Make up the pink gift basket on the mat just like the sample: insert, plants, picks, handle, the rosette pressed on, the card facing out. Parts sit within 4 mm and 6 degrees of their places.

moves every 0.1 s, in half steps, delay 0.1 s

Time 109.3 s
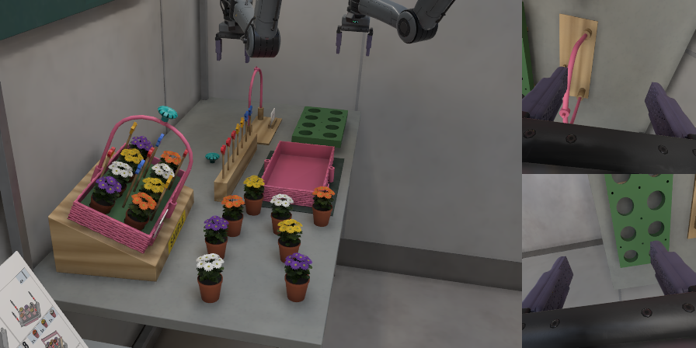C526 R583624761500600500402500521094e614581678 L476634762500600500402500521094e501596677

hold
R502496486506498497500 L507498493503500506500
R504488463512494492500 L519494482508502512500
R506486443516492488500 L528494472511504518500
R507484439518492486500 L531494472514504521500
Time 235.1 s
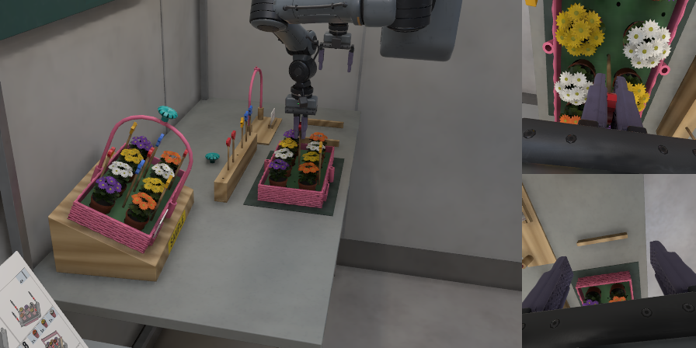C526 R569641766500600500598500480093e637554783 L533672674502600497402502520011e506564620

L501526499
L500522500
L500514500
hold
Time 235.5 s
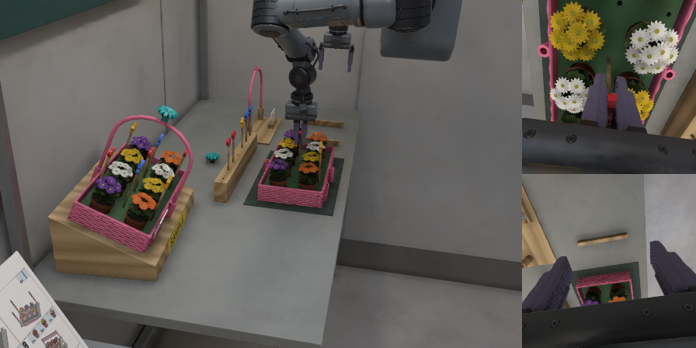C526 R569641766500600500598500480093e637554783 L534677674502600497402502520011e506568620

hold
hold
L499500499500500500519
hold
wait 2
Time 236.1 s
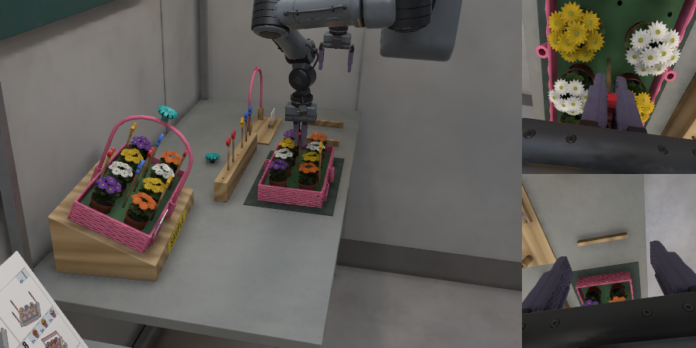C526 R569641766500600500598500480093e637554783 L533677674502600497402502521015e506568620

hold
hold
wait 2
L501470501
L500438500e490456493
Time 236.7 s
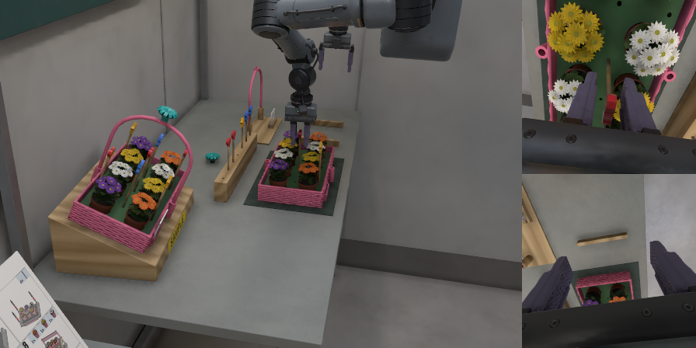C526 R569641766500600500598500480093e637554783 L533677674502600497402502520030e506566620

L491418498e485440484
L480414492e485440481
L457426485
L435446479500500500505
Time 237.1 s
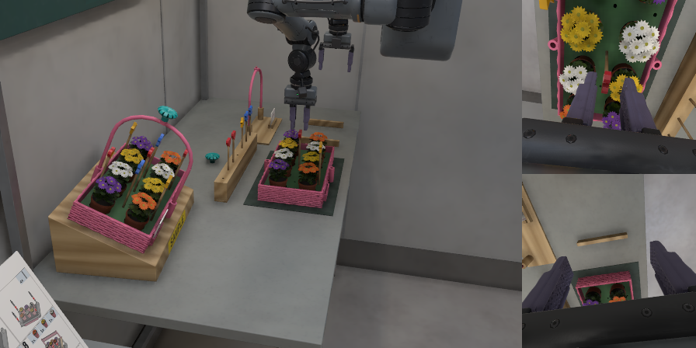C526 R569641766500600500598500480093e637553783 L530659673501600497402502521030e502553614

L419474472
L411500470
L409514469503500500500
L409520469e490498458
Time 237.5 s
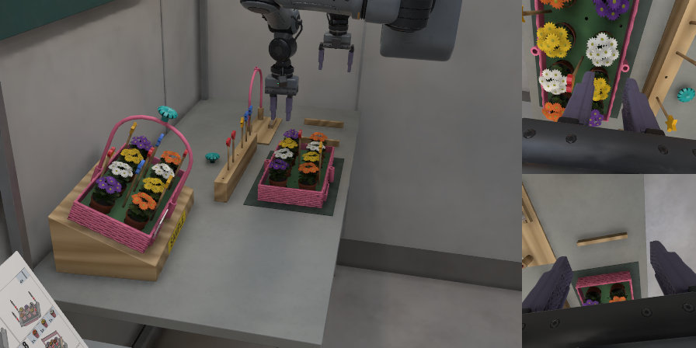C526 R569641766500600500598500480093e637553783 L512655667501600498402502521035e499550604

L408522467501500501500
L411520470
L411520470501500501500
L415520471
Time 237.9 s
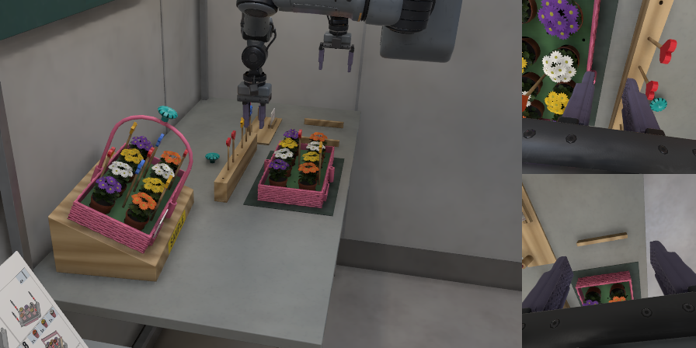C526 R569641766500600500598500480093e637554783 L492659660501600499402501521035e497552597

L428516475501500501500
L447512481e498502496
L471508490
L490502499
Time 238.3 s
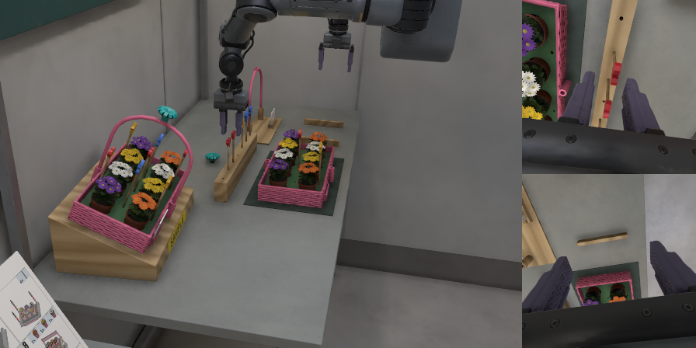C526 R569641766500600500598500480093e637554783 L478662655501600500402501521035e497553596

hold
hold
hold
hold
L501500501
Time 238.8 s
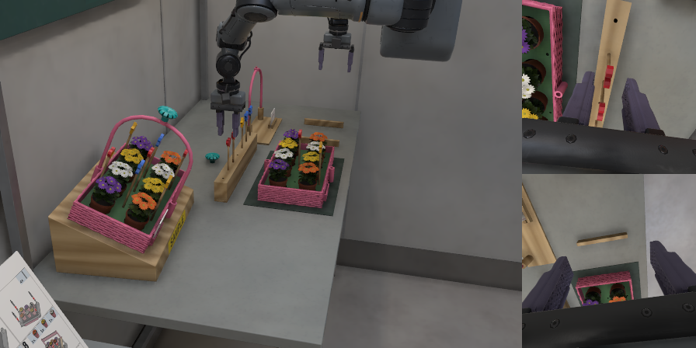C526 R569641766500600500598500480093e637554783 L477662655500600500402500521035e497553596

hold
L501500501
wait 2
L500532497
L500564497
L501572499
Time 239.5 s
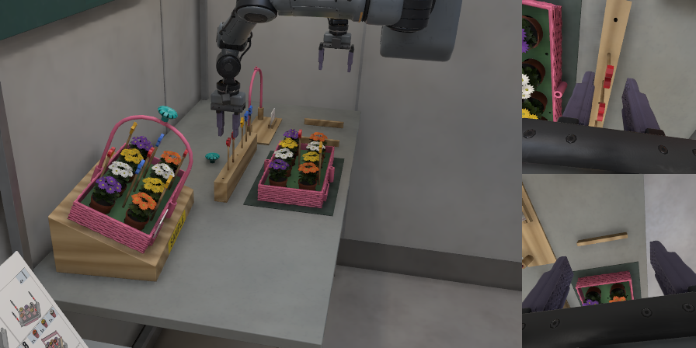C526 R569641766500600500598500480093e637554783 L477667655500600500402501521035e498558598

L500558500501500501500
L499534499
hold
L499500501
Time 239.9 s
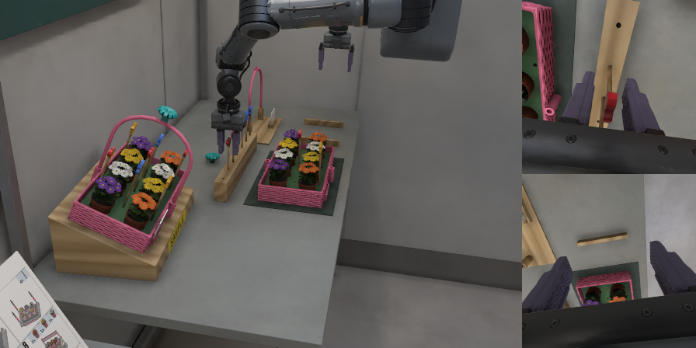C526 R569641766500600500598500480093e637554783 L478678655500600500402500521035e499563599

L500500500500500500465
hold
hold
hold
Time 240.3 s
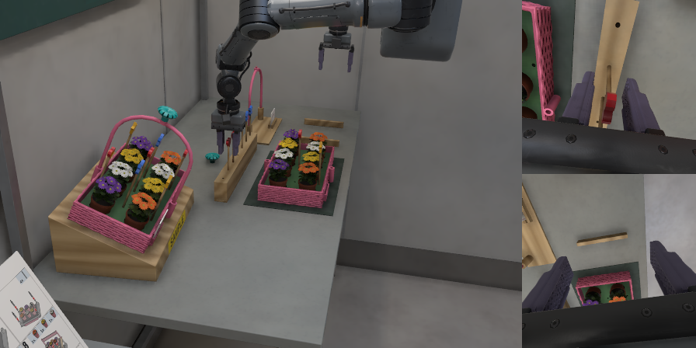C526 R569641766500600500598500480093e637554783 L477678655500600500402500521023e499563599

hold
hold
L500496500
L500472500
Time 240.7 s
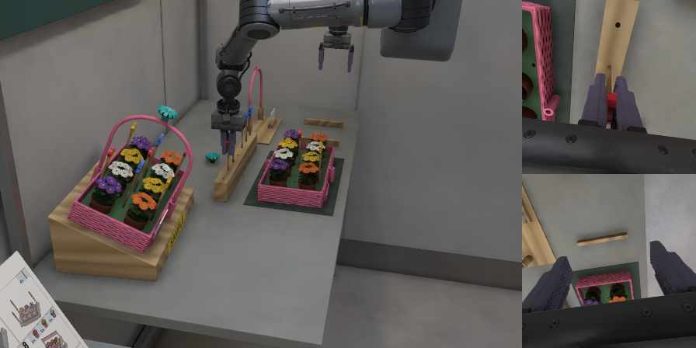C526 R569641766500600500598500480093e637554783 L478677655500600500402500521011e498563599

L500446500e494458489
L500426500e495442485
L500424500
L499450499
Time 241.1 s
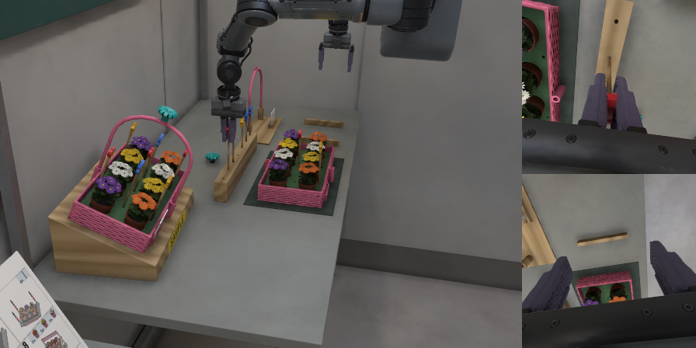C526 R569641766500600500598500480093e637554783 L478663655500600500402500521011e497553596

hold
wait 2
L500500500
hold
L514496502
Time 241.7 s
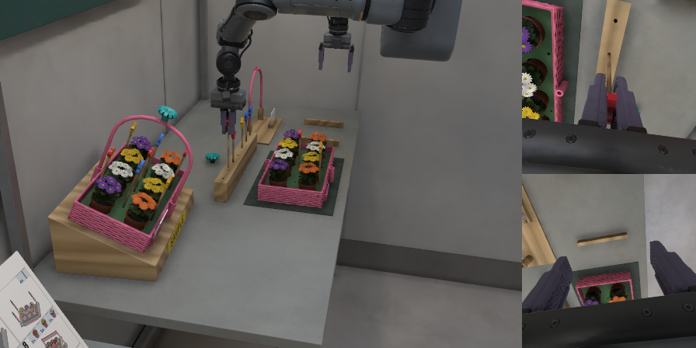C526 R569641766500600500598500480093e637554783 L478661655500600500402500521011e497551595

L540490504
L565492506497500500500
L584498506496500499500
L594506507497500497500e500502508
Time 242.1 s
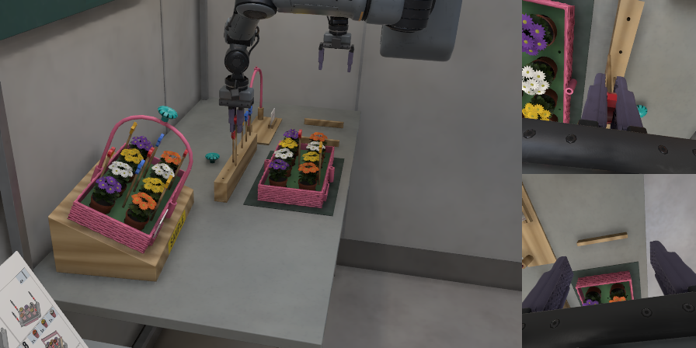C526 R569641766500600500598500480093e637554783 L488659656500600499402500521011e497551595

L594510507498500496500e501504514
Re500500500 L582514505497500497500e504512517
L565518506
L543516504
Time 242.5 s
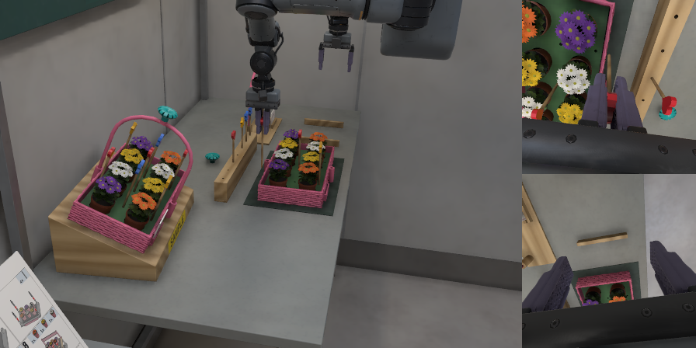C526 R569641766500600500598500480093e637554783 L507662657501600497402502521011e498553598

hold
L500502500
hold
hold
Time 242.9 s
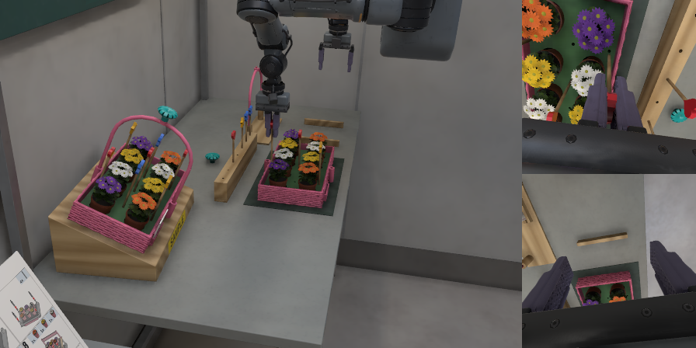C526 R569641766500600500598500480093e637553783 L511664657502600497402502521011e498554599

hold
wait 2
L500512500
L500524500
L503526500
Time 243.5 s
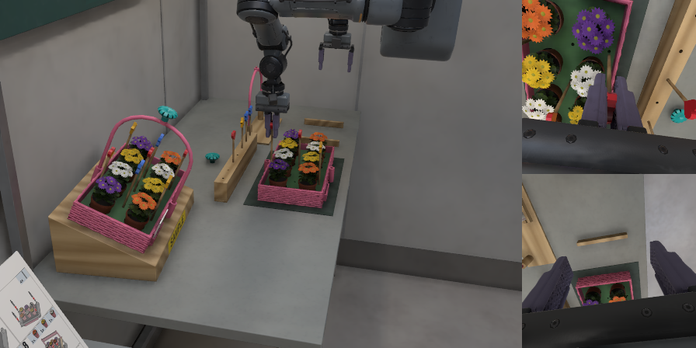C526 R569641766500600500598500480093e637553783 L510665657502600497402502520011e498556599

L501522499
L500516500
L500512500
L500510500
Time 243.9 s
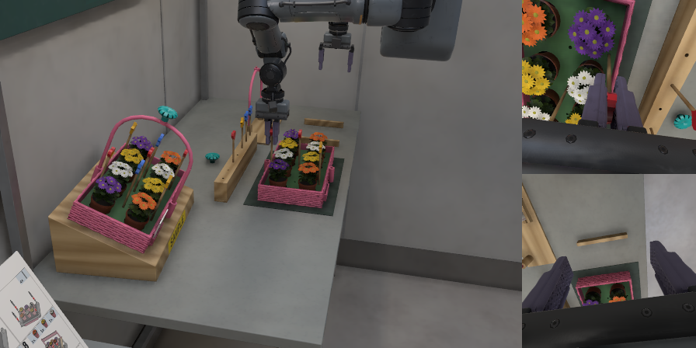C526 R569641766500600500598500480093e637553783 L511670657502600497402502521011e498559600

L500510500
L500516500
L500524500
L501526499
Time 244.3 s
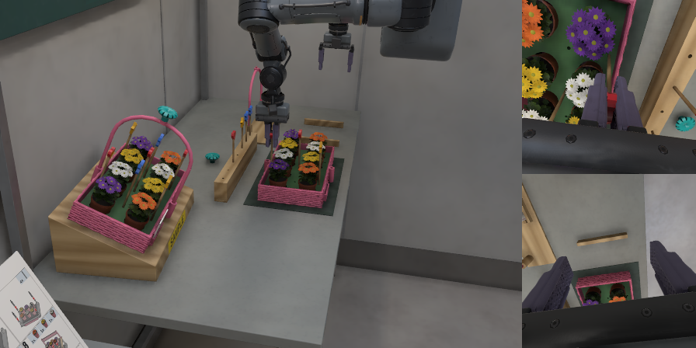C526 R569641766500600500598500480093e637553783 L511673657502600497402502521011e498562600

L501524499
L500514500
hold
hold
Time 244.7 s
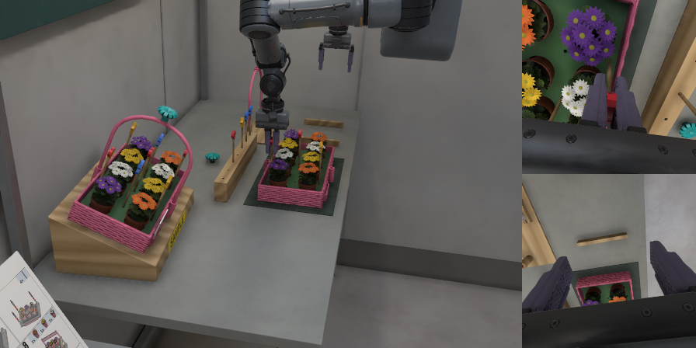C526 R569641766500600500598500480093e637553783 L511677657502600497402502521011e499564601

L500500500500500500519
hold
hold
hold
hold
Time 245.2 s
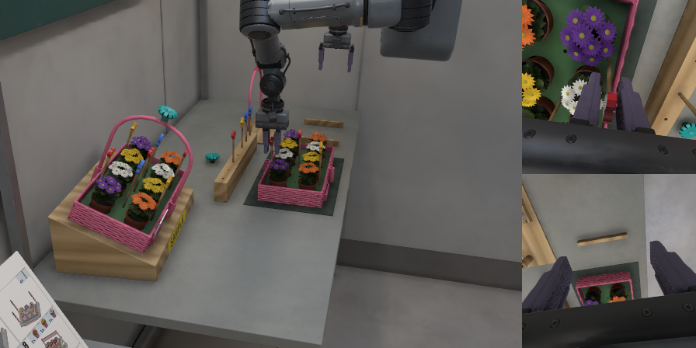C526 R569641766500600500598500480093e637553783 L511677657502600497402502521030e499564601

hold
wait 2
R478504477 L501466499e496472496
R454510450 L501430496e492450488
R436514431 L496410480e489440471
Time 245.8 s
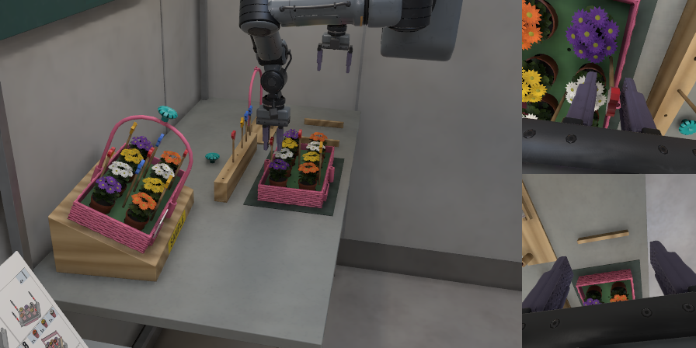C526 R564642761500600500598500480093e629553785 L511670657501600497402502521030e498558599

R431516424e438506514 L501408463e491434451
R431516421e376508511 L507420439
R428514421501500496460e357510502 L509438419
R424514420501500499460e362514491 L505462402
